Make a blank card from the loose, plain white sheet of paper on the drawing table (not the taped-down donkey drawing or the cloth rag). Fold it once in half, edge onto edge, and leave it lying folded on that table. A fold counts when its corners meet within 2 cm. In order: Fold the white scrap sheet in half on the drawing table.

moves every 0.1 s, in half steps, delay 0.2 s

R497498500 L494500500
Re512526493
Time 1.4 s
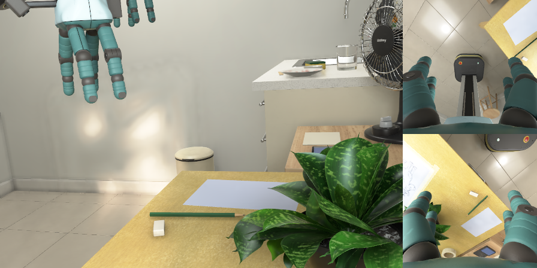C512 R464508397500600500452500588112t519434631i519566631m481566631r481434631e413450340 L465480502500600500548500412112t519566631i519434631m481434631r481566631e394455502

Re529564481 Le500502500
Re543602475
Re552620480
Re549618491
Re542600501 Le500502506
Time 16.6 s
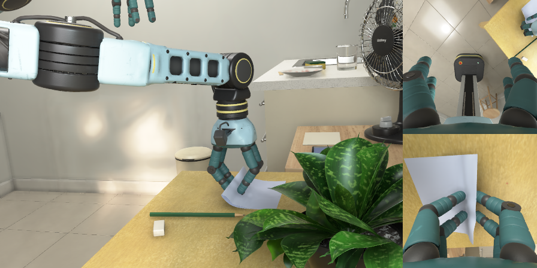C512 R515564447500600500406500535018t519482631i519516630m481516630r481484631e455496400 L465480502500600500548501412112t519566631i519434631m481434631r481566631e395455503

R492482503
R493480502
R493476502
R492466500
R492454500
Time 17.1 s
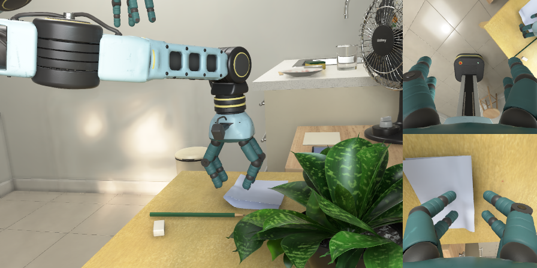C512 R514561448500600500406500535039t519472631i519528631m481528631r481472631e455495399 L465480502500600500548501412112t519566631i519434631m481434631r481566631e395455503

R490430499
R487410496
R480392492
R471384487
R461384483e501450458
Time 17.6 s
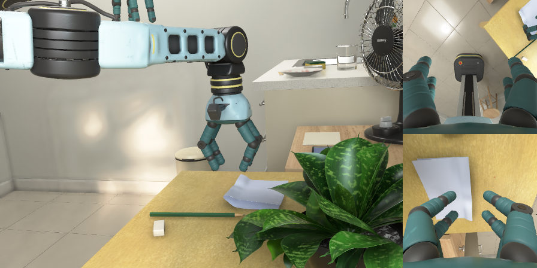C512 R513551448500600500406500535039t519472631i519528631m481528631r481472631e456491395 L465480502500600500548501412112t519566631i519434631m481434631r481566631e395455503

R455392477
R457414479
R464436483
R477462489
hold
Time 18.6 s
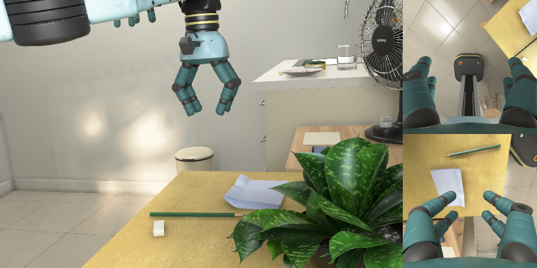C512 R504524443500600500406500535040t519472631i519528631m481528631r481472631e456480383 L465480502500600500548501412112t519566631i519434631m481434631r481566631e395455503

hold
hold
hold
hold
hold
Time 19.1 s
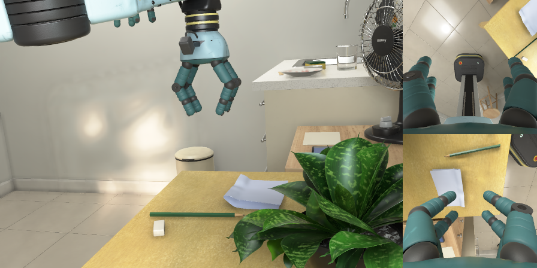C512 R504524443500600500406500535040t519472631i519528631m481528631r481472631e456480383 L465480502500600500548501412112t519566631i519434631m481434631r481566631e395455503

hold
hold
hold
hold
hold
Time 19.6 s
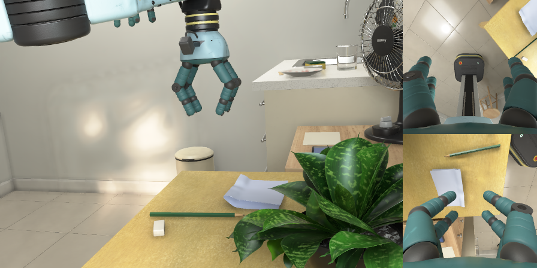C512 R504524443500600500406500535040t519472631i519528631m481528631r481472631e456480383 L465480502500600500548501412112t519566631i519434631m481434631r481566631e395455503

done
